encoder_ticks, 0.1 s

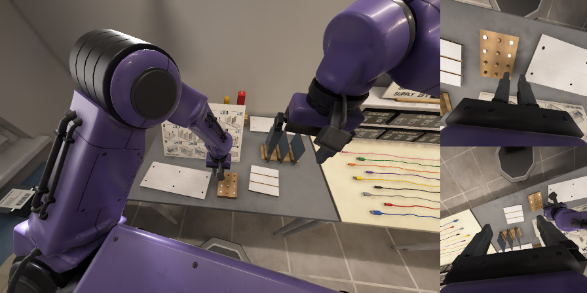R joints 149 37 71 112 102 113 -148, 347 -95 431, 0 0 -100, 0 100 0, 94. L joints 142 -15 17 113 9 -31 38, 425 101 101, -1 1 -100, -15 99 1, 20. Torso joints 780. Base. Head 14 52. Camera 123 18 689, 60 15 -79, 24 -97 0
3744,2467,2860,3327,3213,3329,360,94,3664,1876,2243,3337,2152,1695,2480,20,780,0,0,2048,2209,2640

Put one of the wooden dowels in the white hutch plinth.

3745,2467,2861,3327,3214,3329,361,94,3617,1863,2260,3316,2097,1729,2533,20,780,0,0,2048,2209,2640
